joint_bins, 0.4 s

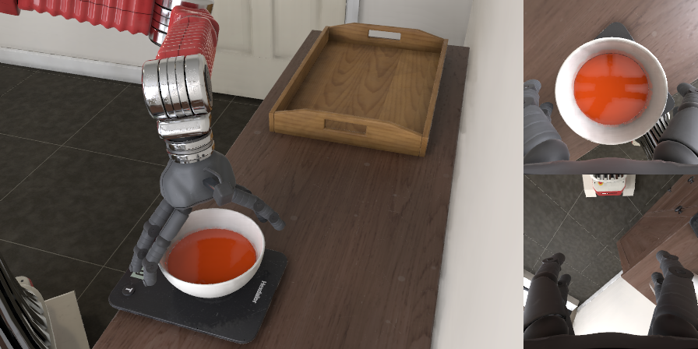R joints 94 6 -64 74 82 -115 -24, 544 6 275, 0 0 -100, 0 100 0, 126, tips 18 -74 147, 18 74 147, -18 74 147, -18 -74 147. L joints 46 66 -38 100 -112 88 -62, 523 458 73, 21 2 -98, 8 -100 0, 126, tips 18 95 132, 18 -98 131, -18 -94 134, -18 101 130. Torso joints 399. Camera 1051 297 618, -73 33 -60, 43 90 -3

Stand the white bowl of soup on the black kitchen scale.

128 128 128 128 128 128 128 255 128 128 128 128 128 128 128 128 128 128 128 128 132 130 130 132 131 133 130 255 128 128 128 128 131 130 128 128 128 128 126 130 128
